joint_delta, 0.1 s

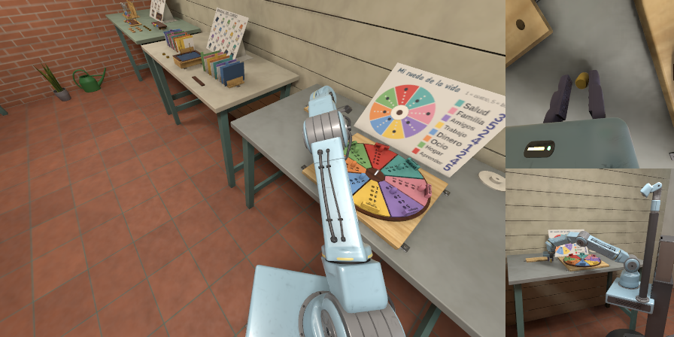R joints -15 63 -30 54 -14 65 -136, 783 -32 881, 22 -38 -90, -87 -49 0, 26. Torso joints 464. Base. Camera 17 197 1449, 64 11 -76, 16 -99 0

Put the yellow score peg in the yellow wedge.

R500500500500499501499475 B500500500
